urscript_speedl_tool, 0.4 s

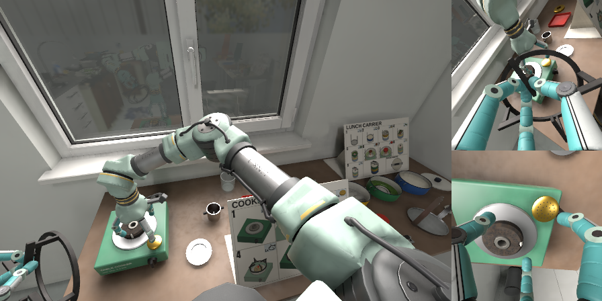R -278 567 346, 0 100 0, -19 0 -98, 100, tips 0 -59 147, 50 29 147, -50 29 147. L -395 393 163, 47 43 77, 85 0 -52, 0, tips 0 11 146, 4 -4 145, -6 -4 145. Base. Head -34 35. Camera 702, 0 58 81, 100 0 0

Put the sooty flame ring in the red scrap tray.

speedl(in_tool([-0.108, -0.046, 0.070, 0.00, 0.00, 0.00]), a=5) # right
rq_move(72) # right
set_thumb([0.000, 0.000, 0.000]) # right
set_index([0.000, 0.000, 0.000]) # right
set_middle([0.000, 0.000, 0.000]) # right
speedl(in_tool([-0.001, -0.002, 0.000, 0.00, 0.00, 0.00]), a=5) # left
rq_move(199) # left
set_thumb([0.000, 0.000, 0.000]) # left
set_index([0.000, 0.000, 0.000]) # left
set_middle([0.000, 0.000, 0.000]) # left
set_base([0.000, 0.000, 0.000])
set_head([0.00, 0.00])
